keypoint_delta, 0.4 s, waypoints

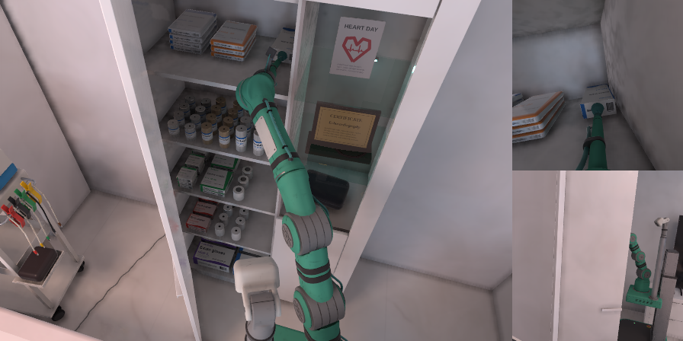R 104 622 1097, 30 17 94, 95 0 -30, 0. Camera 1995, 2 73 68, 100 -3 0

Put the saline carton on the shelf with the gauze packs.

R450477361500488502500488502
